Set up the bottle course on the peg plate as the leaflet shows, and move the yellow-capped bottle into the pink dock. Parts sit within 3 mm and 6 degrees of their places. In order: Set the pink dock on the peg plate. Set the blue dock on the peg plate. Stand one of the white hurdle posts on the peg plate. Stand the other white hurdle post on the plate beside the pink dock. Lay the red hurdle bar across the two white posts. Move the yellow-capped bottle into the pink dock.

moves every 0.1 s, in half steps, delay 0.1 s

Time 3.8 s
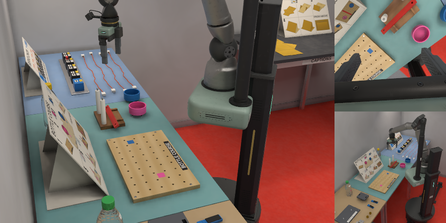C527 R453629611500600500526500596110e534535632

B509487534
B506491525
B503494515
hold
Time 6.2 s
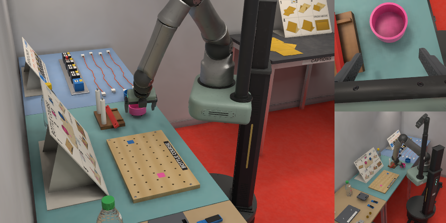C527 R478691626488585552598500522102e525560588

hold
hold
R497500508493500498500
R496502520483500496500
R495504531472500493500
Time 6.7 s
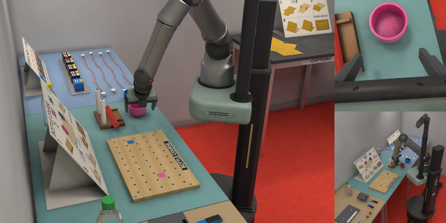C527 R478691627489587548598500522102e522558593

R493506538466500492500
R492504539465500494500
R493502538465500494500
R492502536466500492500e458478631
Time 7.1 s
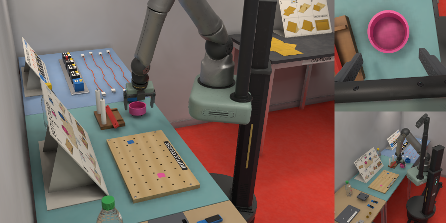C527 R477692635494596526598500522102e511550618

R492502534469500492500
R494502529473500494500
R496500525478500496500
R496500514485500498500
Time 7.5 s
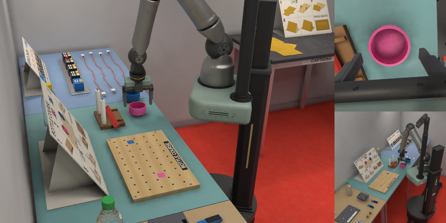C527 R475692642499600505598500522102e505548643

R498500507493500498500
hold
R500500500
hold
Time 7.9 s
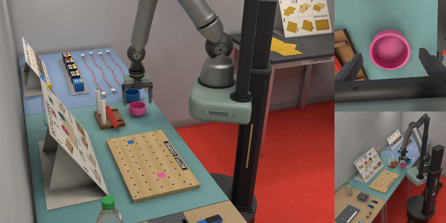C527 R475692643500600500598500522102e505548647

R500506500
R500520500
R499532499
R499534499
R500528500
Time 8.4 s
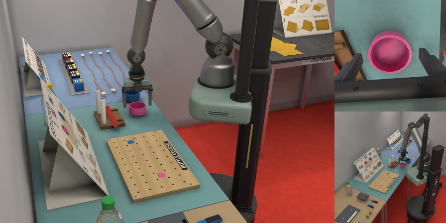C527 R474697643500600500598500522102e500553646

hold
hold
hold
R500500500500500500460
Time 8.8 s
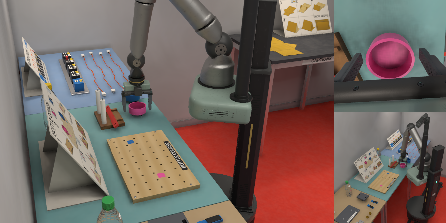C527 R475700643500600500598500522102e498554646

R500500500500500500460
R500500500500500500460
R500500500500500500490
R500500500500500500490
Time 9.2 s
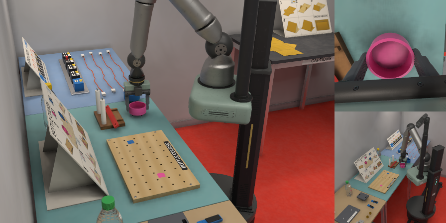C527 R474700643500600500598500522077e498554646

R500500500500500500490
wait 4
R502480496
R502460485500496500500
R512456450500478500500
R520466413500456500500
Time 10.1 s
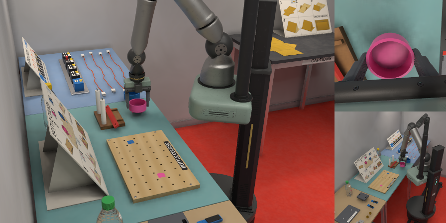C527 R475694641500600500597500525077e502551645

R525478390500444500500
R527490383500442500500
R529496381500444500500
R529498381499444499500
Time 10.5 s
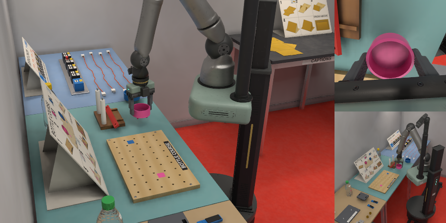C527 R482690613500600500575500566077e510547629

R526498381499442499500
R526498381500442500500
R527496380500442500500
R527496380500442500500
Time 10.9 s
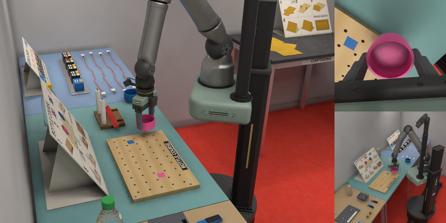C527 R488690587500600501539500592077e512549617

R527496380500444500500
R529498379499444499500e494524457
R529498381499442499500e488528460
R526496381499442501500e491532457
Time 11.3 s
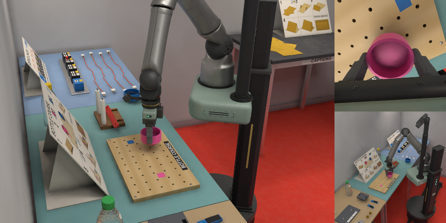C527 R494689561500600501496499600077e512555606

R527496380499444501500e493536453
R527498383499444499500e493540450
R527500383499440499500e491546447
R525506390499442501500e491552447
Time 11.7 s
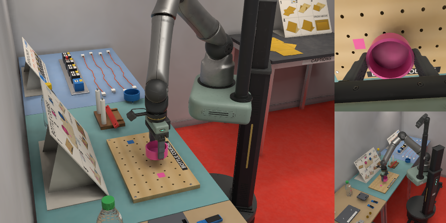C527 R500689534500600500453500588077e510564595

R516524424499464501500
R509538462500486500500
R504526486
R500508497
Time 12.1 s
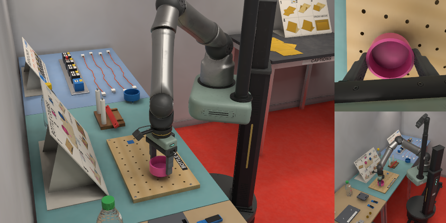C527 R503694524500600501438499579077e509572588

hold
hold
R500508503
R501516504
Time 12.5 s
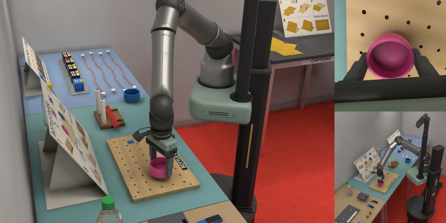C527 R503694524500600500439500579077e509572588

R501522501
R500522500
R500516500
hold
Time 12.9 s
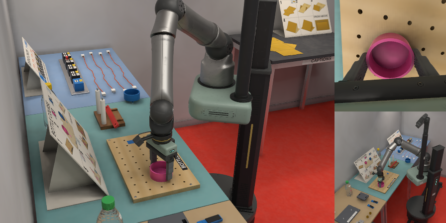C527 R503699524500600500439500579077e508575586

hold
R500504500500502500526
hold
hold
hold
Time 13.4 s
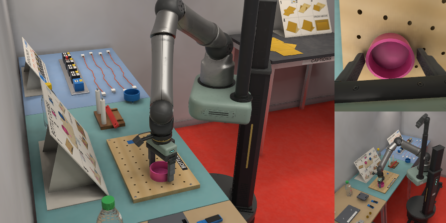C527 R503699524500600500439500579103e508575586

hold
hold
R499482501
R498464507499502501500
R492448531497510503500
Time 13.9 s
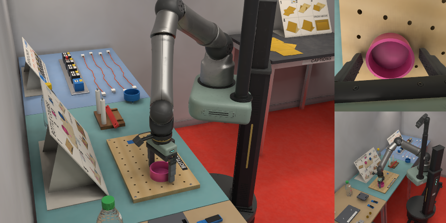C527 R503697524500600500439500580103e509572588

R486446560497522505500
R476464593495540510500
R469488616495554512500
R465500624496556514500
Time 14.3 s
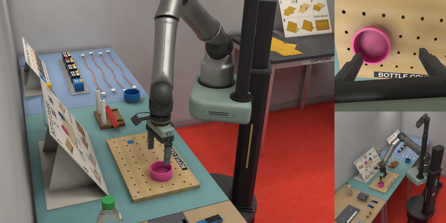C527 R499688540494600497459500591103e516557598

R465502627498556515500
R467504628498556515500
R467504628500554516500
R468504630503554516500
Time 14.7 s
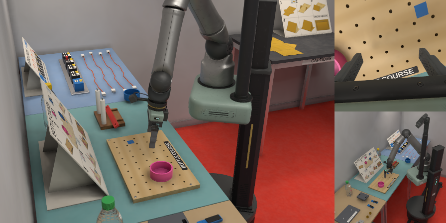C527 R491688568482598500501501600103e526549602

R468504630505556514500
R468504630505554514500
R466504631508554515500
R469504631510554515500
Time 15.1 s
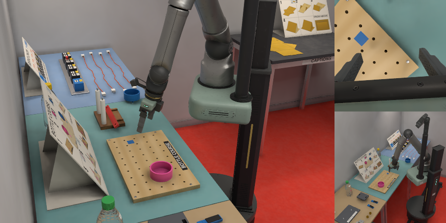C527 R484689596474596511542501591103e532549598

R468504633512554513500
R469504634511556512500
R470504633512556511500
R473504633515554508500e444532496
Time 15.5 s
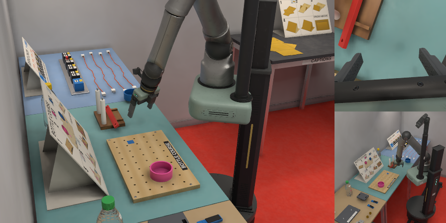C527 R477690626474592529575501566103e526555594

R472504631515554508500e432532507
R476504620514550507500e433532514
R481502602512542505500e439528519
R487502573510530502500
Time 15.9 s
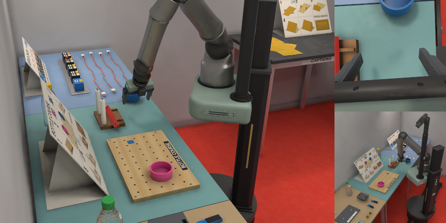C527 R472691653484587547595500532103e512561597

R490502546507518502500
R496500522504508502500
hold
R500500500500500500500
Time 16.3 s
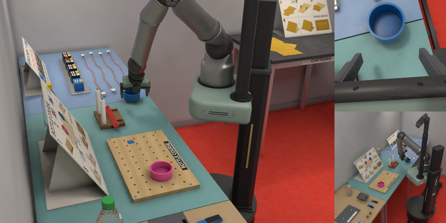C527 R470691662489585552598500520103e508563599

hold
R500500500499500499500
R498500507490500498500
R495502518483500496500
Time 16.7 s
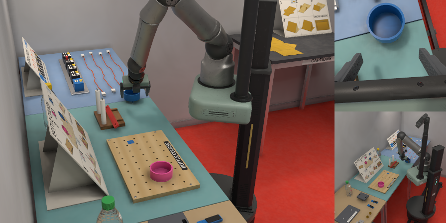C527 R470691662490586550598500520103e506561602

R494506529476500494500
R492506531471500494500
R491502535469500495500e484464648
R491500532469500495500e495474643
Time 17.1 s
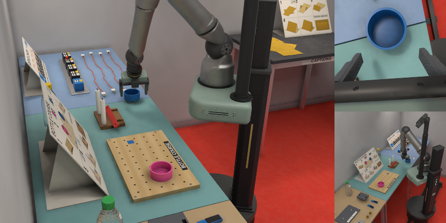C527 R468692669494595532598500520103e501554629

R492502531471500494500e503482642
R491502532471500494500e508492639
R491500532469500495500e515498631
R493500528472500495500
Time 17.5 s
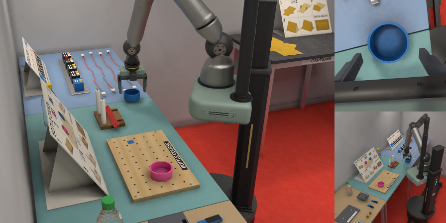C527 R466692676498599510598500520103e502551659

R494500521479500497500
R496502511487500498500
hold
hold
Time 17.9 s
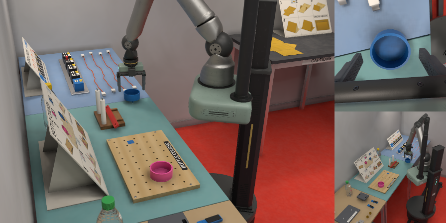C527 R465692679500600500598500520103e504553670

hold
R501514501
R500528500
R500536500
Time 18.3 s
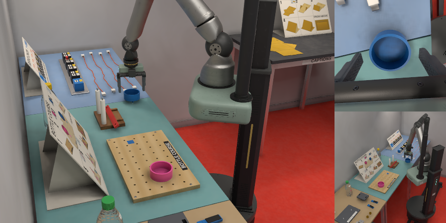C527 R465695679500600500598500520103e502554671

R500532500
R500520500
hold
hold
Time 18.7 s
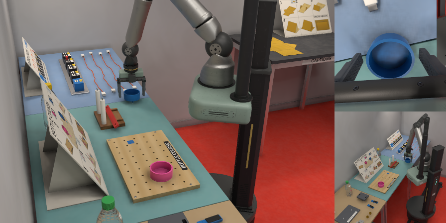C527 R465700679500600500598500520103e499558671

R500500500500500500460
R500500500500500500460
R500500500500500500460
R500500500500500500490
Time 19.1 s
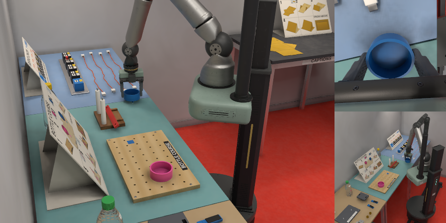C527 R465700679500600500598500520077e499558671

R500500500500500500490
R500500500500500500490
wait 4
R502480496
R502460487
R503452455500490500500
R505456421500478500500
